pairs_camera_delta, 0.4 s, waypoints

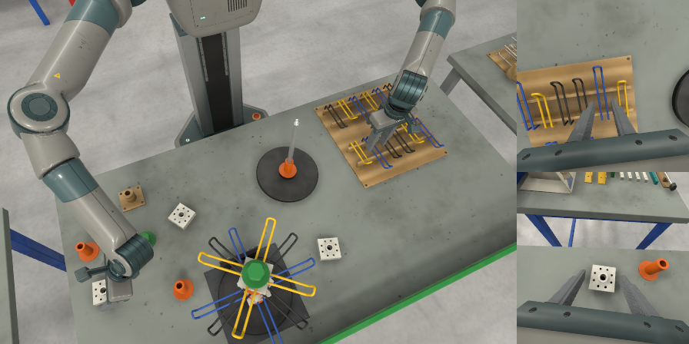R -407 311 873, -53 52 66, -27 -85 45, 82. L 379 -91 1067, -1 47 88, -92 35 -20, 38. Base. Camera 944, 1 -47 -88

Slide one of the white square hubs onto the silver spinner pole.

R: position x=-3 y=+5 z=+9 rotation rx=-0.4 ry=-0.2 rz=-0.6 | L: position x=+1 y=+0 z=+0 rotation rx=-0.1 ry=-0.1 rz=-0.3 | base forward=-1 left=+1 turn_left=+0.0
